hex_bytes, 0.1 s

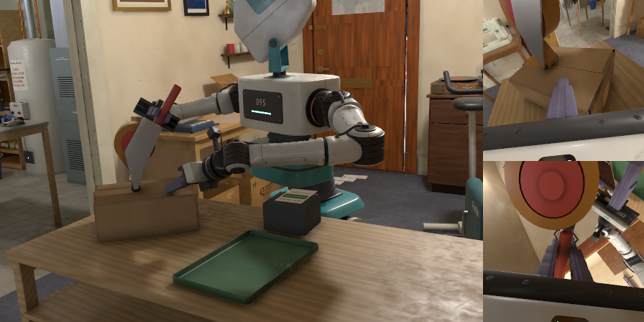R -223 212 1411, 27 -14 -95, 82 56 15, 22. L -208 397 1356, -71 42 57, 68 15 72, 0. Base. Camera 517, -1 24 97, 100 6 0

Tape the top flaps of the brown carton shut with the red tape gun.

7A68A480D7FD7F37DDFFF800800800800800800FFF800800800
